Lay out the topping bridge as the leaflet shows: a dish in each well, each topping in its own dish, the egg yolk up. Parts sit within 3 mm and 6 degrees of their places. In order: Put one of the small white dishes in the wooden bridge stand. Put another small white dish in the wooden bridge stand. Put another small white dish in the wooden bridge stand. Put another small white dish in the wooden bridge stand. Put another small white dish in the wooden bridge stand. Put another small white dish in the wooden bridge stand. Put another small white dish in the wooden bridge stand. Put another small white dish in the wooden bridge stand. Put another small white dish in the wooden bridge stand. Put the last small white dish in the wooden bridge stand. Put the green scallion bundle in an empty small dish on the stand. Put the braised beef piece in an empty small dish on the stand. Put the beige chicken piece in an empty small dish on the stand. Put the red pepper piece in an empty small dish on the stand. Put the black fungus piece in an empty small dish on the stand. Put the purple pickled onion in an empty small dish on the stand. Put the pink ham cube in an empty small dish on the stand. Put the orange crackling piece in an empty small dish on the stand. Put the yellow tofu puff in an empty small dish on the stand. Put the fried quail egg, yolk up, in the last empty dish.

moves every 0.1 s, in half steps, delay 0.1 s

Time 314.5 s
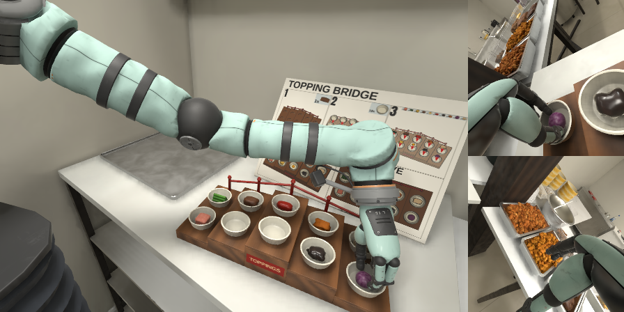C528 R473527209499600501596501471081t513490603i518589604m503589605e405478156 L555585311505600500497500600011t513478605i513444606m506464563e485537351

L497482500
L497476500
L499474501
L499474501
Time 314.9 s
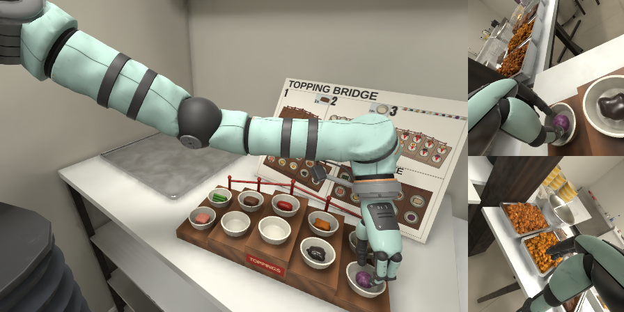C528 R473527209499600501596501471081t513490603i518589604m503589605e405478156 L555582311505600500497500600011t513478605i513444606m506464563e485537352

L499482501
hold
L497496500
hold
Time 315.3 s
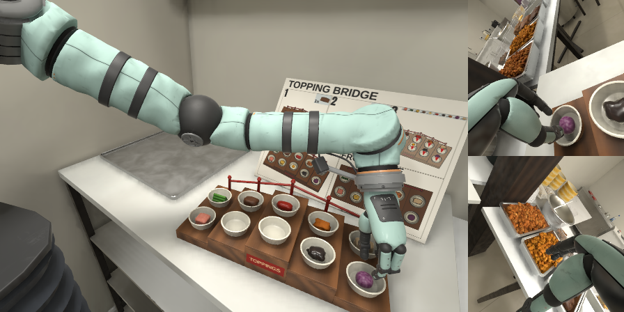C528 R473527209499600501596501471081t513490603i518589604m503589605e405478156 L555579311505600500497500600011t513478605i513444606m506464563e485536352

L496496501t500502500i500498500
L497490503t500506500i500493500
L497482506
L489476520500494497500
L478470540500488497500
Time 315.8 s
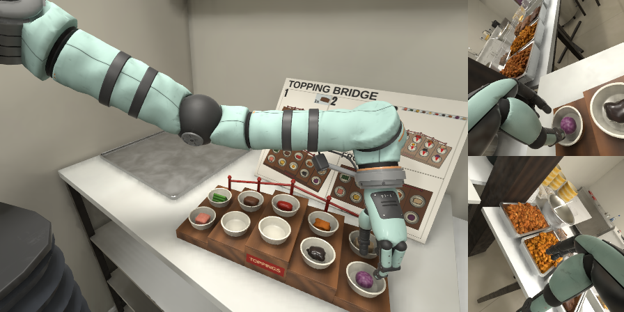C528 R473527209499600501596501471081t513490603i518589604m503589605e405478156 L555577312505600500497500600018t513482605i513439606m506464563e485536353

L467466563499482499500t500501500
L460468578499478499500
L457472584500476497500
L456474585501474499500
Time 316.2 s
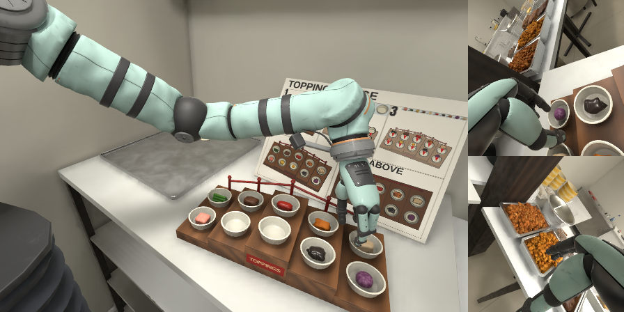C528 R473527209499600501596501471081t513490603i518589604m503589605e405478156 L549571325507600501484500599020t513483605i513437606m506464563e476541368

L456476582500472500500e441510566
L453478580500470500500
L453482580501470499500
L453482580500470497500
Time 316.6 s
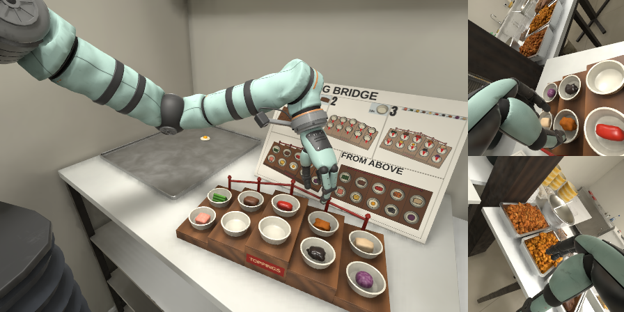C528 R473527209499600501596501471081t513490603i518589604m503589605e405478156 L539566343509600503463500593021t513484605i513437606m506464563e463543384

L453482577501470499500e433502549
L453486574501470499500
L454490570501468499500
L455490568504468499500
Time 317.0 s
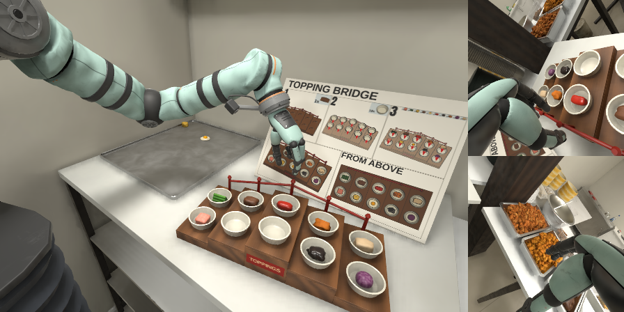C528 R473527209499600501596501471081t513490603i518589604m503589605e406479156 L528563360510599506442501582021t513484605i513437606m506464563e447543396

L455492565504470499500
L457494564501470499500e439504513
L458498563501470499500
L461498563504468499500
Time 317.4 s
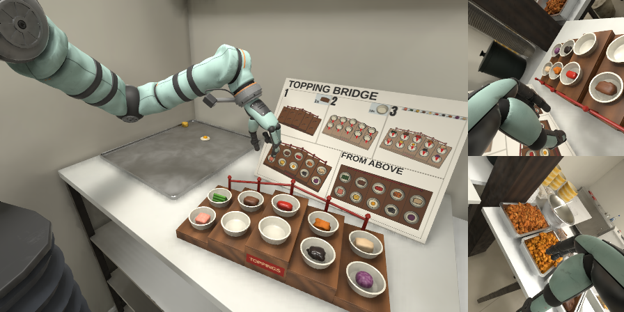C528 R473527209499600501596501471081t513490603i518589604m503589605e406479156 L519561375510599510424501565021t513484605i513437606m506464563e432543401

L462498561504468499500
L462498561503470500500
L464498563503470500500e456504499
L467496563504468499500
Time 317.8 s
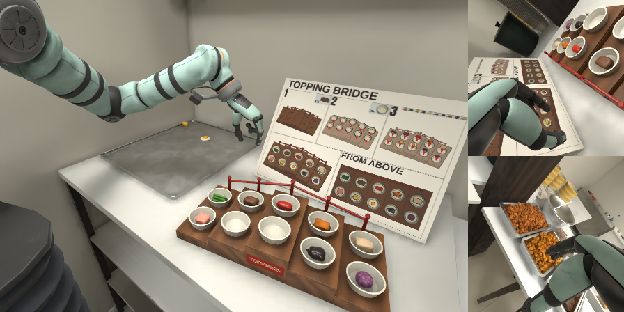C528 R473527209499600501596501471081t513490603i518589604m503589605e406479156 L510562389508599514411500545021t513484605i513437606m506464563e420543403

L467498563506468500500
L467498565506470500500
L467496568504470499500
L467498568503468500500e473504493
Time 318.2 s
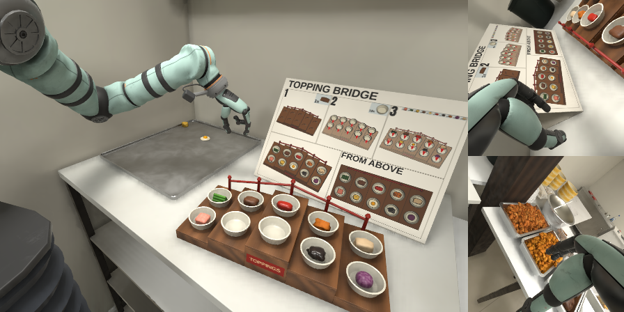C528 R473527209499600501596501471081t513490603i518589604m503589605e406479156 L503562404504598518403500523021t513484605i513437606m506464563e411543402

L465498570504468501500
L465498572506470500500
L465500575506470500500
L464502577504468501500
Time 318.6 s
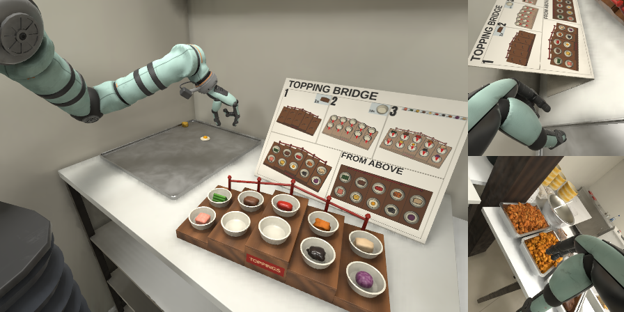C528 R473527209499600501596501471081t513490603i518589604m503589605e406479156 L495562420500598521400500499021t513484605i513437606m506464563e405544401

L463504578504468501500e489502494
L463504581504470501500
L460508581504470501500
L458512582506470500500
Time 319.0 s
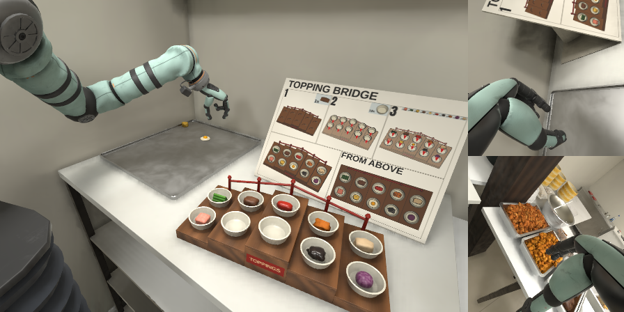C528 R473527209499600501596501471081t513490603i518589604m503589605e406478156 L487563438494597522403500475021t513484605i513437606m506464563e402543401

L456514582504472501500
L454516581504472501500
L454516578504472501500
L454518578504474501500
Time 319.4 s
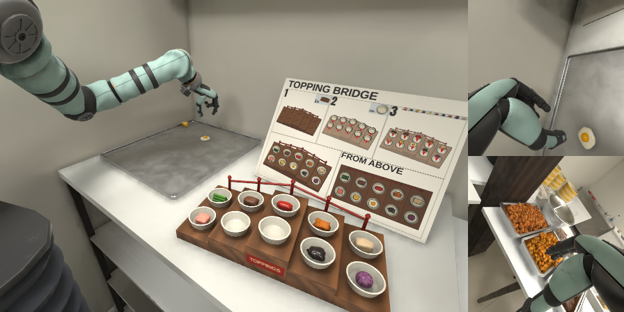C528 R473527209499600501596501471081t513490603i518589604m503589605e406478156 L477567457488597523411500454021t513484605i513437606m506464563e401542401

L451520578504476501500e510500504
L448520575504476501500
L448520573503476503500
L448522573503478503500
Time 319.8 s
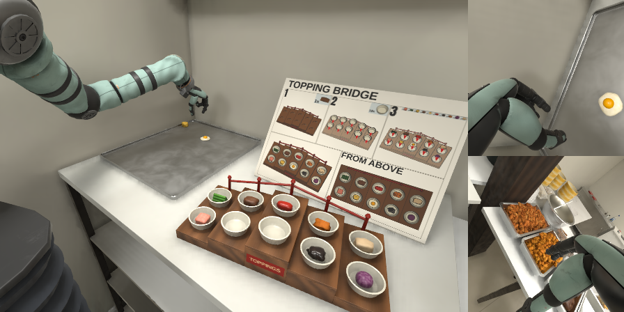C528 R473527209499600501596501471081t513490603i518589604m503589605e406479156 L466572474483596521422500438021t513484605i513437606m506464563e402542402

L447526571506480503500
L448528567504480501500
L455528554503482503500
L466524540503488503500
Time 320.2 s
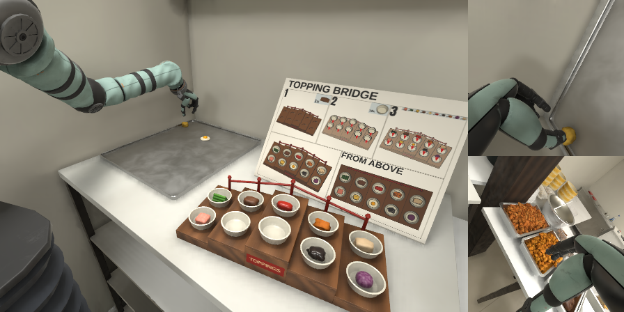C528 R473527209499600501596501471081t513490603i518589604m503589605e406479156 L454578490478596519433500426021t513484605i513437606m506464563e406538406

L482518521503494500500
L494512506
L499506499
hold
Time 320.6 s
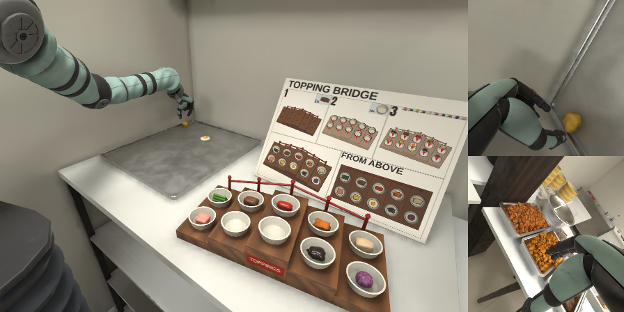C528 R473527210499600501596501471081t513490603i518589604m503589605e406479156 L449583496476595519438500422021t513484605i513437606m506464563e409536407

L500496497
hold
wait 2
L500496497
hold
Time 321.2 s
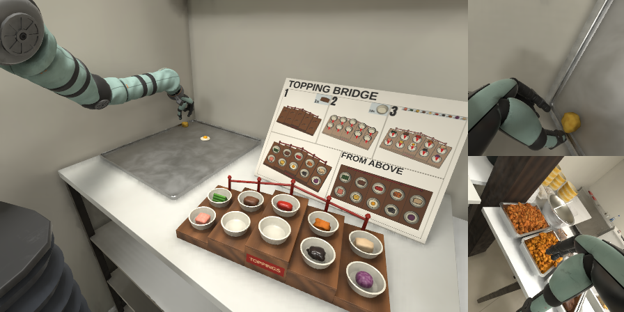C528 R473527210499600501596501471081t513490603i518589604m503589605e406479156 L449584496476595519438500422021t513484605i513437606m506464563e408537407

hold
hold
L500504500
L500512500
L499520499
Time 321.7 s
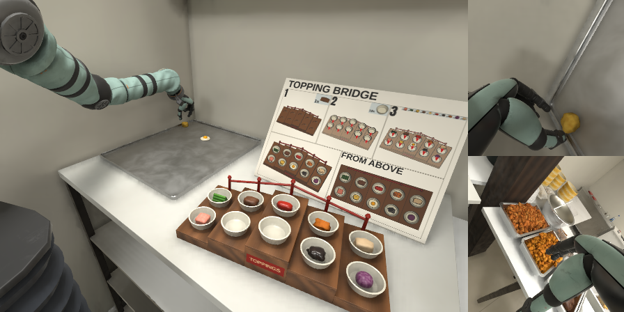C528 R473527209499600501596501471081t513490603i518589604m503589605e406479156 L449584496476595519438500422021t513484605i513437606m506464563e409537407

L499524499
L499520499
L497516497
L497510497
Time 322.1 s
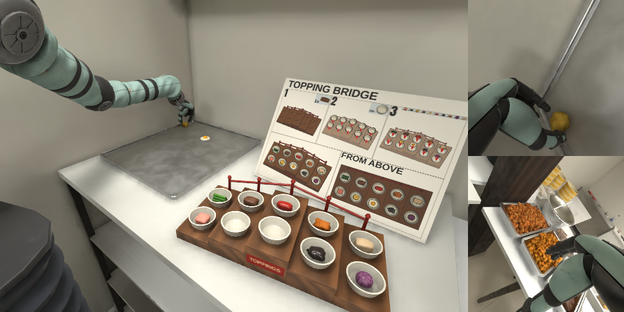C528 R473527210499600501596501471081t513490603i518589604m503589605e406479156 L449590496476595519438500422021t513484605i513437606m506464563e411538407

L499506499
hold
hold
hold
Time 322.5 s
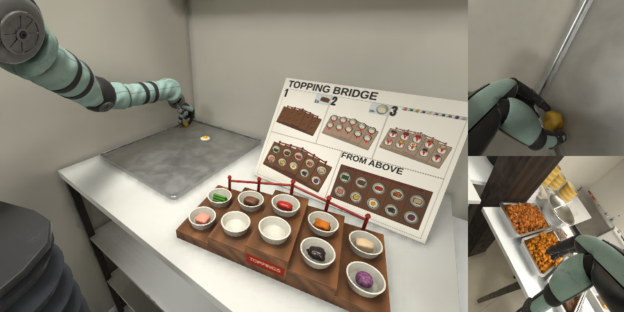C528 R473527210499600501596501471081t513490603i518589604m503589605e406479156 L449592496476595519438500422021t513484605i513437606m506464563e412538406

Lt500495500i500506500
hold
Lt500495500i500506500
Lt500495500i500507500
Lt500495500i500507500
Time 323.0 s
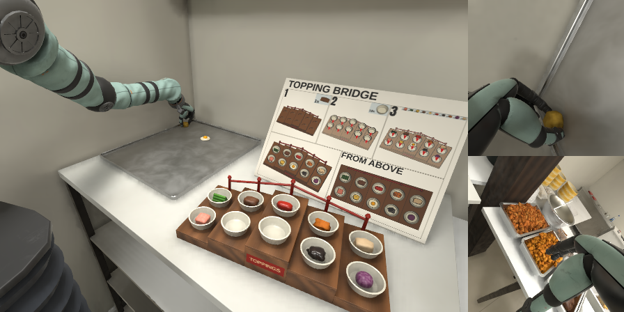C528 R473527210499600501596501471081t513490603i518589604m503589605e406479156 L449592496476595519438500422013t513479605i513443606m506464563e412538406

Lt500498499i500504499m500500499
Lm500500498
hold
Lm500500498
